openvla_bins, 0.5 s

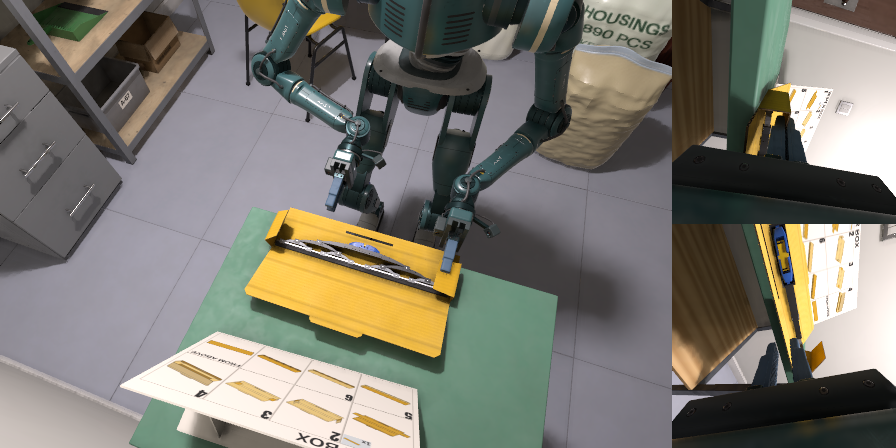R -11 -48 1019, -33 91 -27, -11 -32 -94, 18. L 234 94 899, -34 83 -45, -4 -49 -87, 1. Base. Camera 871, -4 -49 -87

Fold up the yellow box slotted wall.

124 138 127 95 117 135 41 128 128 128 128 128 128 0 128 128 128
